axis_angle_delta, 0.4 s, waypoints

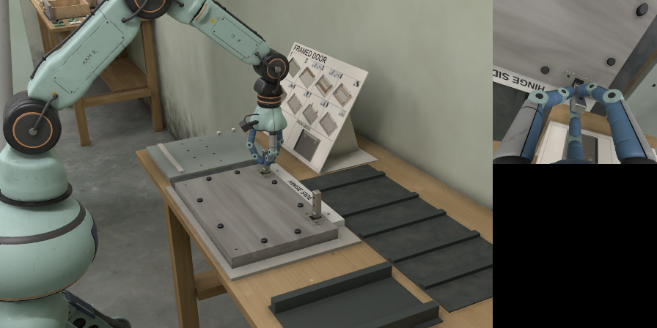R 516 -31 59, -8 1 -100, 11 99 0, 8, tips 0 -9 145, 11 6 145, -13 8 145. Base. Camera -71 -1340 699, 34 84 -41, 92 -40 -5

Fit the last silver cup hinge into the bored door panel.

position: 0.0 0.0 -0.7; gripper: 0.6; thumb: 0.0 0.8 -0.4; index: -2.9 -0.8 -2.0; middle: 2.8 -1.0 -1.9
base: 0.0 0.0 0.0
